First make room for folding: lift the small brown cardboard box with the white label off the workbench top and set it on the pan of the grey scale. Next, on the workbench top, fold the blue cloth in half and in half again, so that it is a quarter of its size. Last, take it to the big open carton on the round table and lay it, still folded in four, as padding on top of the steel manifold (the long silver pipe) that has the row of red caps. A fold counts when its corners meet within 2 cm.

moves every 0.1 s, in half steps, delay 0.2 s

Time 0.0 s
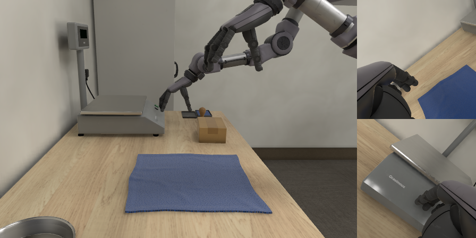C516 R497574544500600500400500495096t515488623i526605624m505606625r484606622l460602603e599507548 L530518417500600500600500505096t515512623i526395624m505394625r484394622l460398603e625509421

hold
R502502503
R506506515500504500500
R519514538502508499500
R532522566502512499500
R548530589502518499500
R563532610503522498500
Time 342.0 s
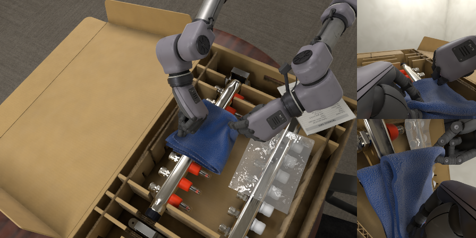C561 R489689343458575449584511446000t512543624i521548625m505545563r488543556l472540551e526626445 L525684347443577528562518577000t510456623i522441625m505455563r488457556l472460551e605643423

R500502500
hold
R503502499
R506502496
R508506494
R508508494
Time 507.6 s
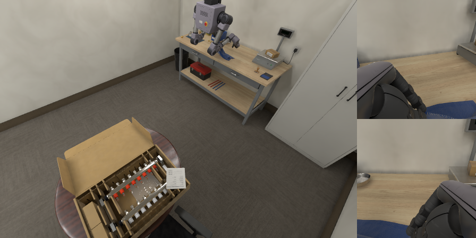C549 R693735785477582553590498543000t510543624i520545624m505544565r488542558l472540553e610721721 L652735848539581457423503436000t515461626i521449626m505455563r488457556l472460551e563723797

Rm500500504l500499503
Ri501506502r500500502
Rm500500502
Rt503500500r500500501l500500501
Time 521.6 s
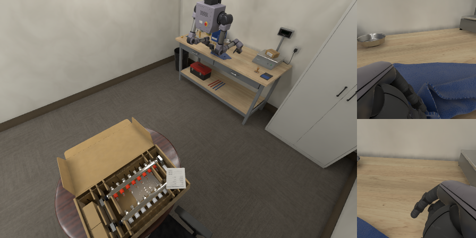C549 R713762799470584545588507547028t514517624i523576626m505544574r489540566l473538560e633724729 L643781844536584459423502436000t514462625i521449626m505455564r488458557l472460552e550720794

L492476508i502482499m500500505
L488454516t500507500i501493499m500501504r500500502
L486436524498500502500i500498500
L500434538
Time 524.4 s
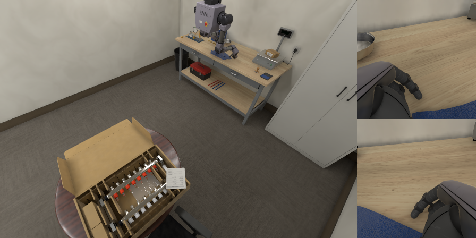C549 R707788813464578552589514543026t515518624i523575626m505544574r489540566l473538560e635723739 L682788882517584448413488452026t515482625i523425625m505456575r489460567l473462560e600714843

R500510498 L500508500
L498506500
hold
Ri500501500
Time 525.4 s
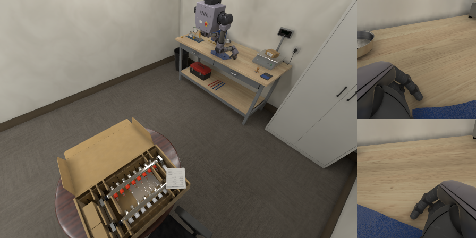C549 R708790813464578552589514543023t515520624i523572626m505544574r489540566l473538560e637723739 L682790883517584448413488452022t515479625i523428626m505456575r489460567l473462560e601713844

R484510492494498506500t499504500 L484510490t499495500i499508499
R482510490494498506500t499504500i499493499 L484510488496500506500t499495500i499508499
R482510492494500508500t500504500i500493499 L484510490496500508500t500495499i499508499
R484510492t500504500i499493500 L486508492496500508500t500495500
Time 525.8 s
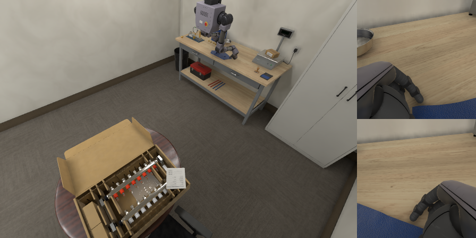C549 R707789813462578550589516542016t515525624i522569626m505544574r489540566l473538560e637723740 L681790883515584448413486452013t515472625i522433626m505456575r489460567l473462560e601713844

R484510492496500506500t500504500 L486508490498500508500i499505500
R484508492496498506500t500504500i500495500 L486508490498500506500t500497500i500505500
R484510492494498508500t500504500i499493499 L486508490498502506500t500496500i500505500
R484508492t500504500i499493499 L486506492496502506500t500496500i500505500
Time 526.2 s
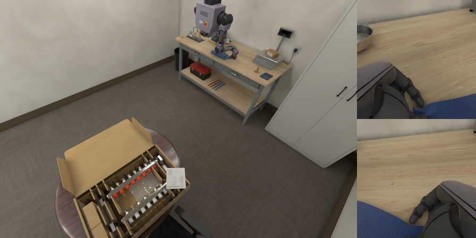C549 R706789812460577549589519542009t515530624i522564626m505544574r489540566l473538560e636723740 L680790882512584447414482452003t515467624i522440626m505456575r489460567l473462560e601714843

R486508494496500506500t500504500i500494500 L488506492496500508500t500496500i500505500
R486506494496500506500t500504500i500495500 L488506492t499496500i499506500
R488504494t500504500i500495500 L490506492498500506500t499495500i499506499
R488504494496498504500t500504500i500494500 L490506492t499494500i499508498
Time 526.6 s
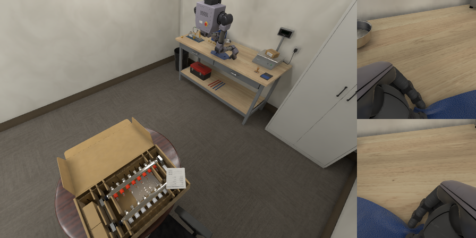C549 R704790812457577548588523541000t515535624i521556626m505544574r489540566l473538560e636723740 L679790881509583445415478453000t516463625i521445626m505456575r489460567l473462560e601714843

Rt499505500i499494499 Lt500493499
R494504498498500502500t499506499i499493498 Lt500494498i499507498m500500499
Rt500507499 Lt501490497i499512496m500500498r500500498l500500498
Rt500506498 L494504496t501485495i498516494m500500497r500500497
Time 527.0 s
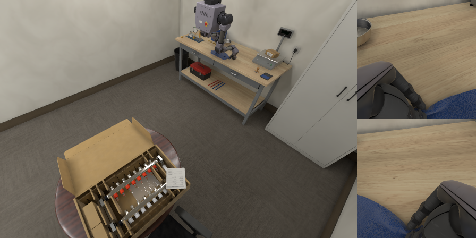C549 R704790811456577546587525542000t515537625i521553626m505544574r489540566l473538560e636723740 L678790881508583445415476453000t515461626i521446627m505456575r489460567l473462560e601714842

R494498496t501511496i499489496m500500498r500500498l500500498 L492498494m500500497r500500497l500500497
R492488496t501515495i499485494m500500497r500500497 L492488494m500500497r500500497
R488474496t501513496i499486495m500500497l500500497 L490474494i499516494m500500497r500500497l500500498
R490462496t501510497i499490496m500500497r500500497 L490462496t501488496i499512495m500500497r500500497l500500498
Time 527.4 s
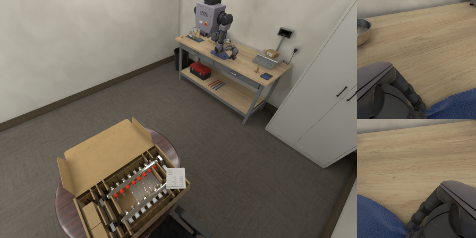C549 R703789811456577546587526541000t515537625i521553626m505544573r489540565l473538559e635723740 L677789880507583444415476453000t515462625i521447626m505456571r489460564l473462557e600714842

R488452494t501508498i499492497m500500497r500500497l500500498 L486452494t501489496i499511496m500500497r500500497l500500498
R486448492t501510497i499491497m500500497l500500498 L486450492t501487496i499512496m500500497r500499497l500500498
R490464496t501511497m500500497r500501498 L490464494t501485495i499513495m500500497l500499498
R494486498t501513497i499490497m500500497r500501498l500501498 Lt502483495i499514494m500500497r500499498l500499498
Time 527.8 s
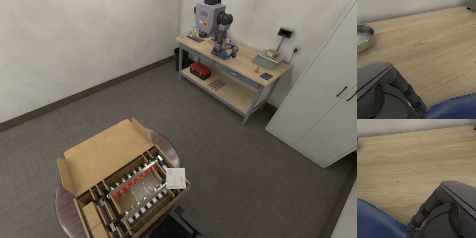C549 R701781810456577546587526541000t514536625i521551626m505544569r489540561l473538556e631723739 L675781879507583445415476453000t515463625i521448626m505456568r489460560l473462555e595717839

Rt501511497i499491497 Lt502483495i499516494m500500497r500499498l500499498
Rt502510497i499492497r500501499 Lt501487496i499513495m500499498l500499498
Lt501491497i499510496m500499500l500499499
Rm500500501 Lm500500502r500500501l500500501
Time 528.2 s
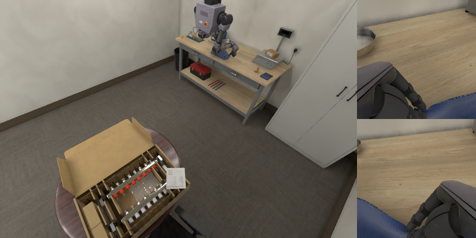C549 R699778809456577546587526541000t513538625i521552626m505544566r488541559l473539554e628723739 L674778878507583444415476453000t515461625i521446627m505456564r488458557l473461552e593718838

Ri499492497r500500501 Lr500500502
Lm500500502
Ll500500501
Lm500500501r500500501
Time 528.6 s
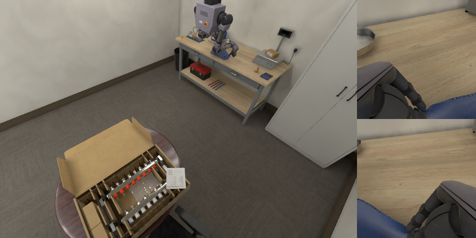C549 R699778809455577546587526541000t513536625i521551626m505544567r488542559l473539554e628723739 L674778878507583444415476453000t515461625i521446627m505456566r488458558l473461553e593718838

R502494498t502512497i499491497 L500494498500500498500t501490497i499512496
R508472490502500494500t502513496i499490496m500500499r500500499 L496474486496498494500t501489497i499513496m500500499r500500499
R514450482504500490500m500501498r500500498l500501499 L492454474494494488500i499514495l500500499
R516440480506500490500 L492444470494492486500t501488496m500500498
R518438482506498490500t503512497r500501498l500501498 L496442472496494486500t502486495i499515494m500500498r500499499l500499498
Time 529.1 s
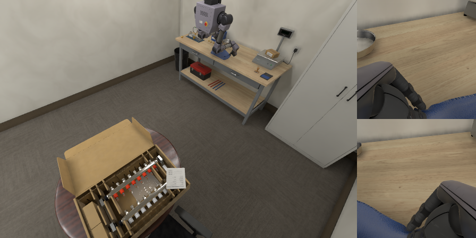C549 R701774808458578547588523542000t513537625i521552626m505544566r488542559l473539554e628723739 L673774877510582443415477452000t515461625i521446627m505456566r488458558l472461553e591719837

R522438488506498490500m500500499 L502438478498494488500t502484495i499517494r500499498
R522436492506500490500 L502436482500492488500t502483494i499518492
R522436494506500492500 L504436484502492488500t502481493i498520491m500499499
R522436496506500492500 L504434486504492490500t502480492i498522490
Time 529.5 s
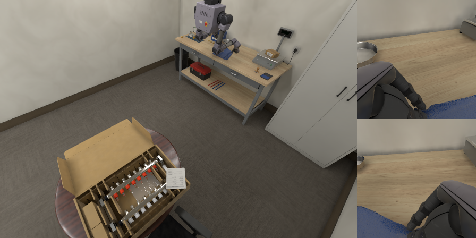C549 R705762805463579549589515543000t513539625i521553626m505545564r488543557l472540552e627723735 L673762871520579443416484448000t515461625i521446627m505456564r488457556l472460552e583722832

R524436496506500492500 L506436486504494492500t502479492i498523490
R524436498506500492500 L508436488504494492500l500500499
R524434498506500494500 L508434490504494492500
R522438500504500494500 L510434492502494492500
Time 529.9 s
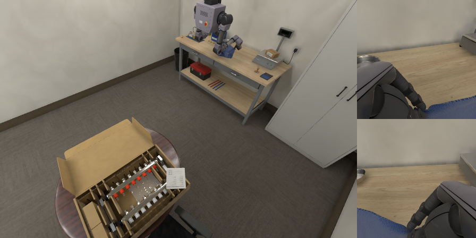C549 R709748804468579553590508543000t513539625i521553626m505545564r488543557l472540551e629724735 L674749868529579446418492443000t515460625i521446627m505455563r488457556l472460551e581723827

R522436502504500494500 L512434496502496492500
R522436504504500494500 L514434498502498494500
R522436504504500496500 L516436500502498494500
R522434504504500496500 L516436500502498496500t502482494i498520492
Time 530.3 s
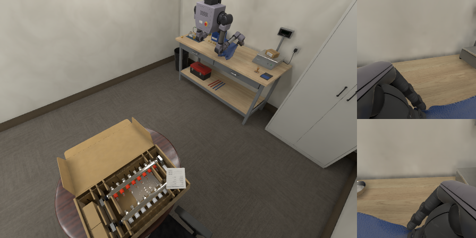C549 R714735804472579555590503543000t513539625i521553626m505545564r488543557l472540551e634724735 L676735867535579449420497440000t514460625i521446627m505455563r488457556l472460550e583723824

R522434504502500496500 L516436502504498496500t502480493i498522491
R522436504502498496500 L516436502504498496500t502482493i498520491
R522436504504500496500 L516434500502498494500t503483494i499518493
R522436504504500496500 L516434500502498494500t504488496i499511496
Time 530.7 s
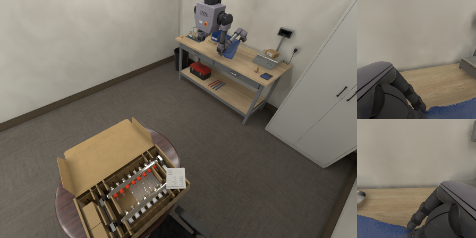C549 R718722805474578556590499543000t513539625i521553626m505545564r488543557l472540551e642723738 L680722867539579452421501439000t513461625i521448626m505455563r488457556l472460550e589722824

R520436506504500496500 L516436500502498496500
R520440506502500496500 L516440500502498496500l500500501
R512464502 L510464500
R504486500 L502488500r500500501
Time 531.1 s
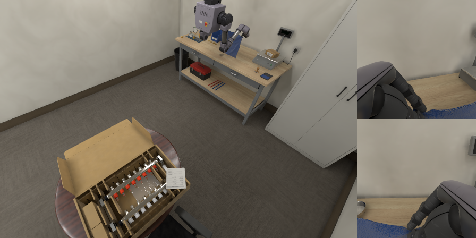C549 R723709806476578558590495543000t513539625i521553626m505545564r488543557l472540551e651722741 L683709867542578454422505437000t512461625i521449626m505455563r488457556l472460550e597720825

L498500500m500501501
hold
R500504500
R500522500500498498500 L500520500500498500500
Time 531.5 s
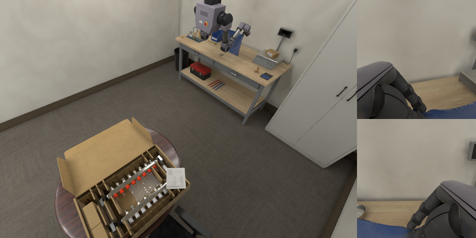C549 R724705806477578558590495543000t513539625i521553626m505545564r488543557l472540551e654720742 L684706867543578454422506437000t512461625i521449626m505455563r488457557l472460551e600719826

R498544500 L500544500
R486550490 L488552490
R470544480 L470544480
R458536472 L458536472
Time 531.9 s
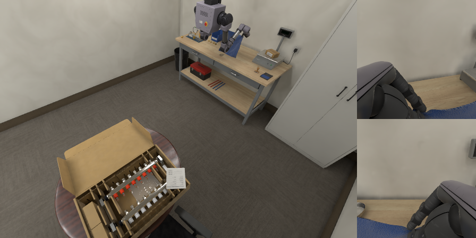C549 R724711806477578558590494544000t513539625i521553626m505545564r488543557l472540551e652721740 L684711867543578454423506437000t512461625i521449626m505456564r488457557l472460551e598719824

R456534471 L456534471
R456532473 L456532473
R456534473 L456532471
R454536473 L454536471
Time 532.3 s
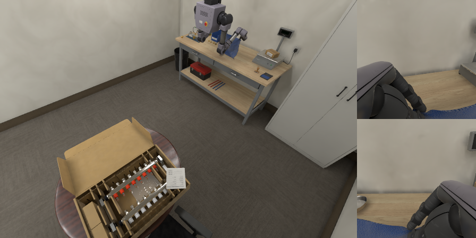C549 R716719800477578558590494544000t513539625i521553626m505545564r488543557l472540551e641724734 L676719862543578455423506436000t512461625i521449626m505456564r488457557l472460551e589723817

R456536471 L458536470
R458536470 L458536472500500500500
R458538472 L458536472
R458540474 L458540474
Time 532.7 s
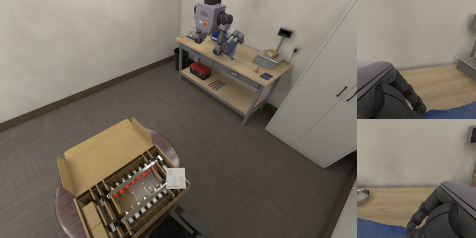C549 R706726795477578558590494544000t513539625i521553626m505545564r488543557l472540551e629724727 L667726856543578455423506436000t512461625i521449626m505456564r488457557l472460551e578724810

R460540476 L460542476
R464542476 L464542476
R464544476 L464544476
R464548474 L464546476
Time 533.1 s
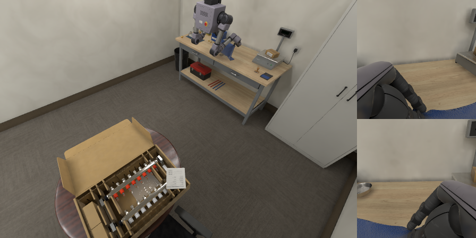C549 R698734789477578558590494544000t513539625i521553626m505545564r488543557l472540551e617723720 L658734851543578455423506436000t512461625i521449626m505456564r488457557l472460551e566724803

R464550476 L464548478
R468550480500500502500 L470550478498500502500
R474552482 L474554482
R480554486498500504500 L478556486498500504500
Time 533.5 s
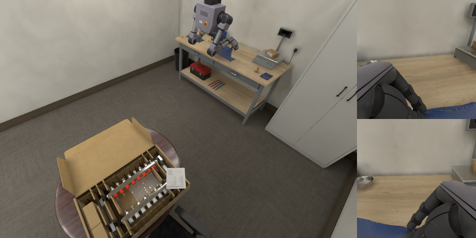C549 R691744785477578558590494544000t513539625i521553626m505545564r488543557l472540551e608719713 L651743846543578455423506436000t512461625i521449626m505456564r488457557l472460551e555722797

R482558488496500506500 L482556488498500504500
R502548502496500506500m500500499 L502548502496500506500
R526540516494500506500 L526540518496500508500
R546530529494500508500t503512496i499486495 L546530529496500510500t504486496
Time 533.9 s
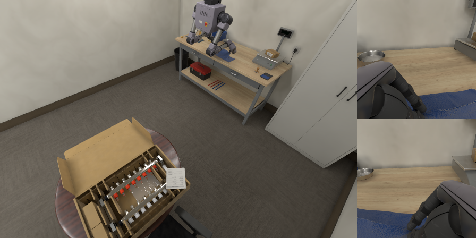C549 R686755782474578557590498544000t513539625i521553626m505545564r488543557l472540551e604717709 L647754844541578453423503436000t512461625i521449626m505456564r488457557l472460551e550720794

R550526533494500508500 L550526531494500510500t504487497m500500499r500500499
R548530531494500508500t503511497i499487496 L548528531494498510500
R546530529494500508500t503514496i499487495 L546530531494500508500t504486496
R546532527494502510500t503513496 L546532529494500508500t505485495i499514494
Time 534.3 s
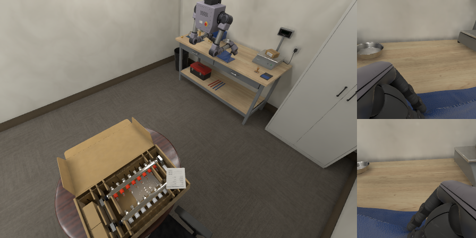C549 R695761787470578554590504544000t513538625i521552626m505545563r488543557l472540551e613721713 L655761849536579450423495437000t511461625i521449626m505456563r488457556l472460551e559723800

R546532527492502508500t503515495i499486494r500500499 L544532529496500510500t505483494i499516493
R544536529492500508500t503514496i499488496 L542536528496500510500t505482493i499518492m500499500
R542538528494500510500t504516495i499487495 L542538528494500510500t505480493i498519491l500500499
R540542526494500510500t505515496i499490496 L540542528494498510500t505478492i498521490
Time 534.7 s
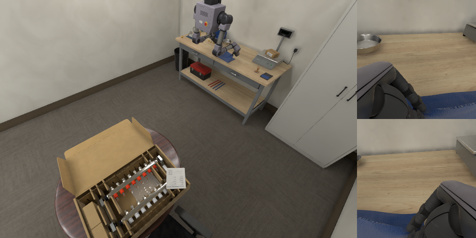C549 R704768793465579551589512543000t511538625i521549625m505545563r488543556l472540551e625724720 L664768855531579447424488437000t511460625i521449626m505456563r488457556l472460551e570724808

R538540524492500510500t506516495i499489495 L538542526494498510500
R524528516t506517495i499487495 L524530516496500508500
Rt506518494i499486494 Lt506479492
R500504498l500501499 L500502500t506481493i499519492
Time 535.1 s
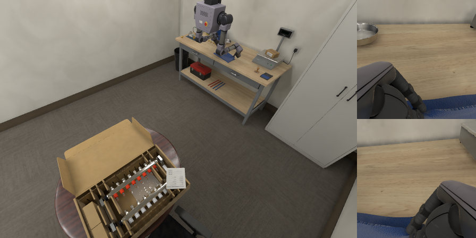C549 R712776798459578547588521543000t510540625i520547624m505545563r488543556l472540551e637725727 L672776860526578443425479437000t511460625i521449626m505455563r488457556l472460551e581724816

Lt505486496i499514495
Rt506515494i499489494 Lt505489497i499511496
R500498502t505498501i501507503 Ll500500501
Rt505498501m500499504r500499504l500498504
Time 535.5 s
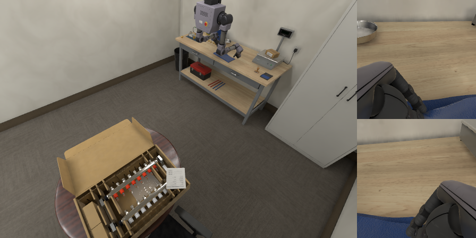C549 R712777798459578547588521543000t510545623i520543623m505545563r488543556l472541551e639724728 L673777860525578443425478438000t511460625i521450626m505455563r488457556l472460550e583724818

Rt506512496i499491496m500499506r500498505l501498505
Rt506515495m500500502r500499502l500499502 Lr500500501
Rt505506499i500496499m500500497r500501497l500501498
Rt504496501i501506502m500500499r500500499l500500499
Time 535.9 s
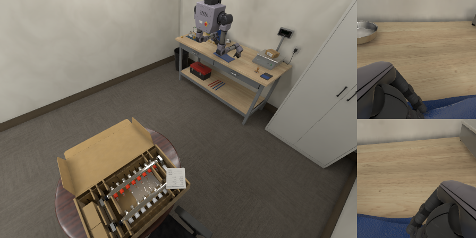C549 R712777799459578547588521543000t510546623i520546624m505544568r488541560l473539554e639724728 L673777860525578443425479437000t511460625i521449626m505455563r488457556l472460551e583724818

Rm500500504r500499503l500499503
Rm500500506r500498506l500498505
Rt503499500m500500506r500499506l500499504
Rm500500504l500499503
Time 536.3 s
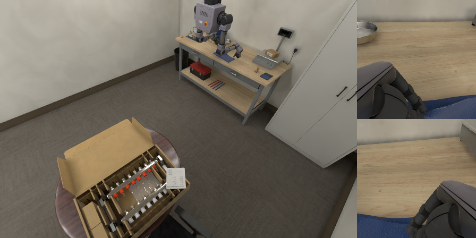C549 R712777799459578547588521543000t511543624i520547624m505544568r489541560l473538555e639724728 L673777860525578443425479437000t511460625i521449626m505455563r488457557l472460551e583724818

Rr500500503l500500502
Ri500505501m500500502
Rm500500501
Rt502499500
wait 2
